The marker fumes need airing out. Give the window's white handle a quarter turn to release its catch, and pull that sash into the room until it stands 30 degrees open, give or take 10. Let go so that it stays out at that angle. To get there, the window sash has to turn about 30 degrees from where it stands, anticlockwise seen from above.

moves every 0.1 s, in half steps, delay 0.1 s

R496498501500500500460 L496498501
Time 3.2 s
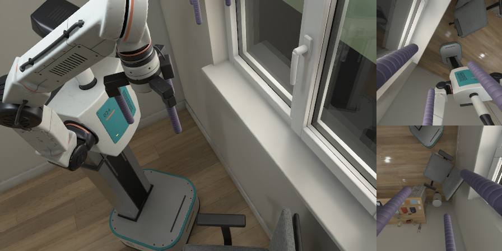C549 R463624366500600500537500593116e380611380 L495624465500600500463500407116e431609522

R502502506499494496500
R511510513495482491500
R521516520490474487500
R530520527489470483500
R536524531491470482500
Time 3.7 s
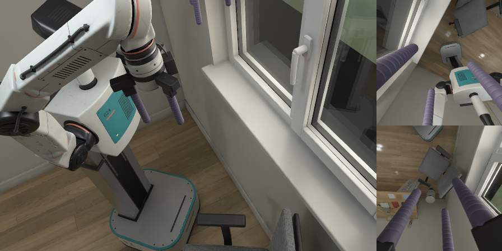C549 R469627370509599495520504598076e376612374 L495624465500600500463500407116e431609522

R540528536491470482500 L499500503
R543528539488468481500e503516463
R543528539488468481500e512524453
R542528537488470481500e520530447
R544528536488470481500e522526457
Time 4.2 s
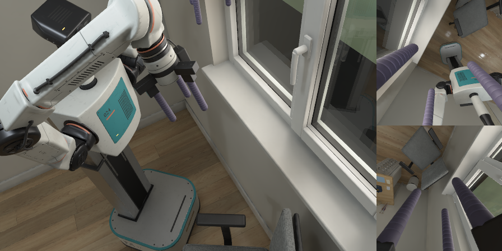C549 R481636380528595489492514599076e377617362 L495624465500600500463500407116e431609522

R544528536488470481500e516520470
R542526537486470482500e515518477
R543524539486470482500
R543526539486470480500
R545526538486472480500
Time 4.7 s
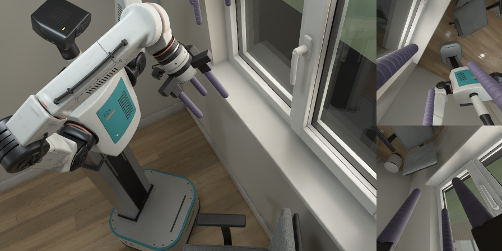C549 R494643390548587488468530590076e381622356 L495624465500600500463500407116e431609522

R546526536488472479500
R547524538487472477500
R547522538487472477500
R547524538487472477500 L496498501
R547522538486474475500
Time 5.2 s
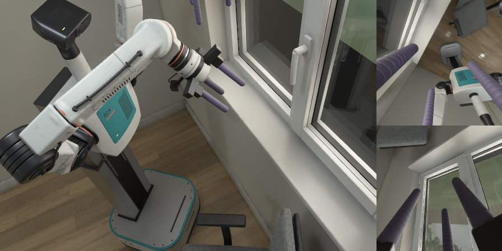C549 R506650399565576492455547576076e385625353 L495624465500600500463500407116e431609522

R546522536488474475500
R549520537490474474500
R551520536492474473500
R551520536492474473500
R550518534494474472500
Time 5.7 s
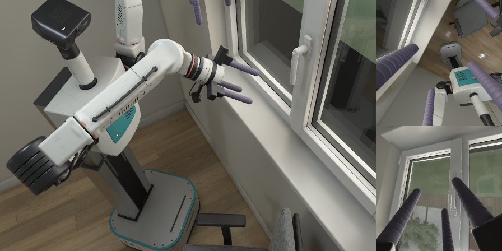C549 R522656411583555504452567556076e393633347 L495624465500600500463500407116e431609522

R548516535495474472500
R551514536497474471500
R552514535500474472500
R552512535500474472500
R552512533501472474500
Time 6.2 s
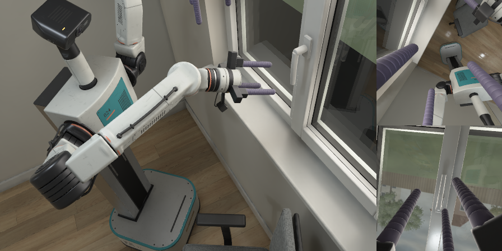C549 R536660421591533525459580544076e403644343 L495624465500600500463500407116e431609522

R553512531502474478500
R556510528502480482500e561568496
R555510526502488489500e564568505
R552512523e558554516
R541508518e548542520
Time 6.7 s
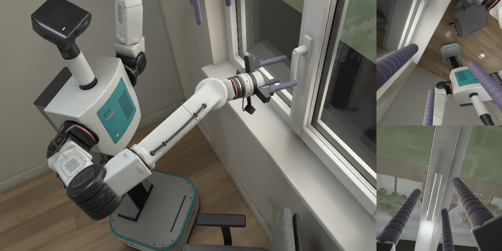C549 R552664429589521540463584539076e417659343 L495624464500600500463500407116e431609522

R529504514e541538516
R516502509e525528509
Re512514504
hold
hold
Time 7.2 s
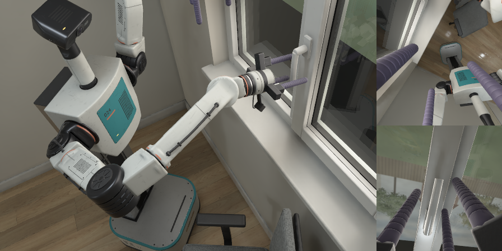C549 R556665431589521539463585539076e423664345 L495624465500600500463500407116e431609522

hold
hold
hold
R494496502
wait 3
R497498499500500500460
R497498499500500500460
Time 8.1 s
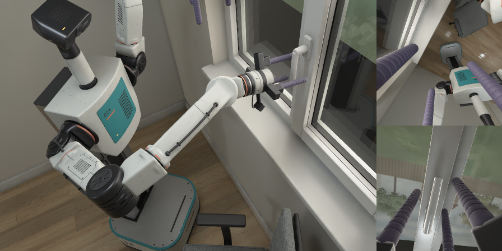C549 R556664431589521539463585539076e423664345 L495624465500600500463500407116e431609522

R496498501500500500460
R496498501500500500460
R496498501500500500460
R498498501499500498465
R494498507
